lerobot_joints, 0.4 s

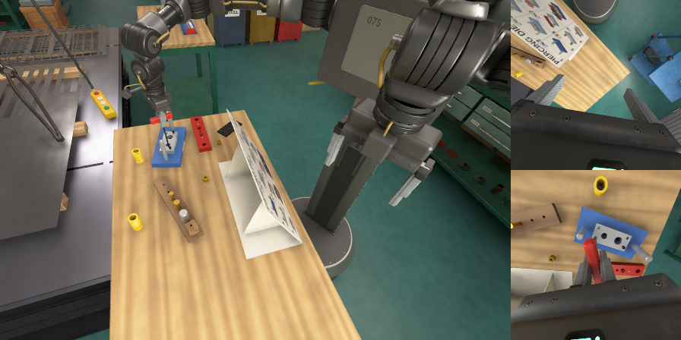R joints 87 62 -104 78 -73 1 -61, 497 -553 1031, 0 -1 -100, -21 -98 1, 15. L joints 122 17 -102 97 -85 31 168, 511 132 1317, 0 0 -100, 0 100 0, 110. Torso joints 918. Base. Camera 845 163 1635, -52 -40 -76, -67 74 6
{"right_j1.pos": 86.6, "right_j2.pos": 62.0, "right_j3.pos": -104.0, "right_j4.pos": 78.3, "right_j5.pos": -73.1, "right_j6.pos": 1.4, "right_j7.pos": -61.2, "right_grip.pos": 14, "left_j1.pos": 122.3, "left_j2.pos": 17.0, "left_j3.pos": -102.0, "left_j4.pos": 96.6, "left_j5.pos": -84.6, "left_j6.pos": 30.6, "left_j7.pos": 167.8, "left_grip.pos": 100, "t1.pos": 918.1, "forward.pos": 0.0, "left.pos": 0.0, "turn_left.pos": 0.0}

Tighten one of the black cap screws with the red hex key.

{"right_j1.pos": 86.9, "right_j2.pos": 62.1, "right_j3.pos": -103.9, "right_j4.pos": 78.6, "right_j5.pos": -73.5, "right_j6.pos": 1.3, "right_j7.pos": -61.0, "right_grip.pos": 0, "left_j1.pos": 122.3, "left_j2.pos": 17.0, "left_j3.pos": -102.0, "left_j4.pos": 96.6, "left_j5.pos": -84.6, "left_j6.pos": 30.5, "left_j7.pos": 167.8, "left_grip.pos": 100, "t1.pos": 918.2, "forward.pos": 0.0, "left.pos": 0.0, "turn_left.pos": 0.0}
